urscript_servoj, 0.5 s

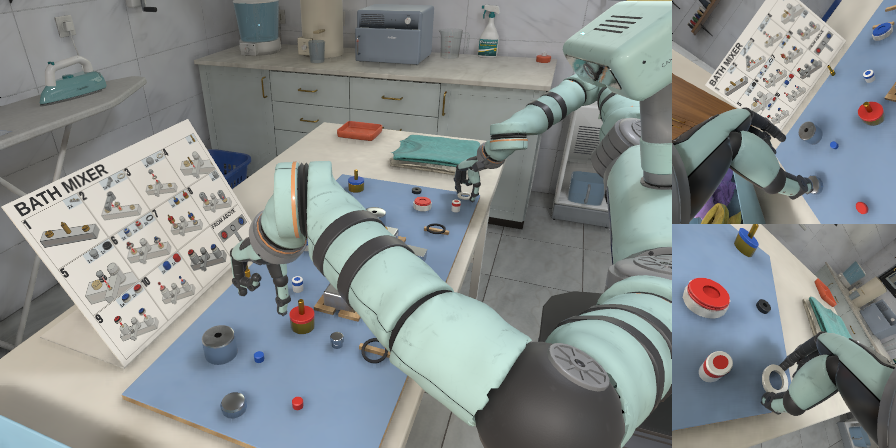R joints 125 112 -124 142 -157 88 -103, 424 -385 27, 0 0 -100, 78 -63 0, 21, tips 13 16 104, 12 63 106, 5 37 59. L joints 103 96 -70 106 113 -75 48, 570 325 181, 0 0 -100, -98 21 0, 37, tips 13 -5 105, 12 -73 105, 5 -37 62. Torso joints 131. Base. Camera 264 759 587, 36 -79 -50, -92 -40 -3
servoj([2.1867, 1.9545, -2.1606, 2.4868, -2.7359, 1.5335, -1.7967]) # right
rq_move(187) # right
set_thumb([0.013, 0.016, 0.104]) # right
set_index([0.012, 0.063, 0.106]) # right
set_middle([0.005, 0.037, 0.059]) # right
servoj([1.7951, 1.6670, -1.2179, 1.8505, 1.9806, -1.3110, 0.8326]) # left
rq_move(137) # left
set_thumb([0.013, -0.005, 0.105]) # left
set_index([0.012, -0.073, 0.105]) # left
set_middle([0.005, -0.037, 0.062]) # left
set_torso([0.131])
set_base([0.000, 0.000, 0.0000])

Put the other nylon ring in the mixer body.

servoj([2.2622, 1.8052, -2.0400, 2.4973, -2.6259, 1.7341, -1.7656]) # right
rq_move(234) # right
set_thumb([0.013, 0.019, 0.104]) # right
set_index([0.013, 0.060, 0.105]) # right
set_middle([0.005, 0.037, 0.060]) # right
servoj([1.7944, 1.6652, -1.2183, 1.8481, 1.9805, -1.3105, 0.8314]) # left
rq_move(136) # left
set_base([0.000, 0.000, 0.0001])
